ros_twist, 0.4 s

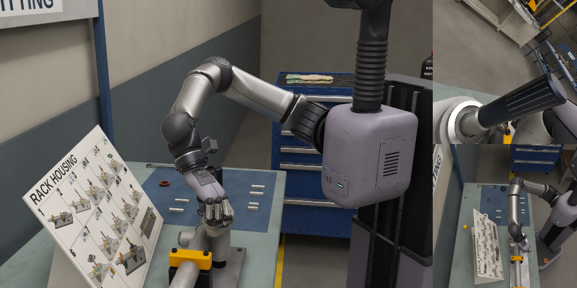R 443 26 137, 0 0 -100, -20 98 0, 15, tips 14 20 90, 14 59 92, 5 37 62, -8 34 55. Base. Camera 782 759 572, -41 -86 -31, -90 43 -1

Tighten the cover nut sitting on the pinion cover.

twist: {linear: {x: -0.003, y: 0.004, z: -0.001}, angular: {x: 0.00, y: -0.01, z: 1.44}}
gripper: {position: 0.016}
thumb: {thumb_x: 0.000, thumb_y: 0.000, thumb_z: 0.000}
index: {index_x: 0.000, index_y: 0.000, index_z: 0.000}
middle: {middle_x: 0.000, middle_y: 0.000, middle_z: 0.000}
ring: {ring_x: 0.000, ring_y: 0.000, ring_z: 0.000}
cmd_vel: {linear: {x: 0.000, y: 0.000}, angular: {z: 0.000}}
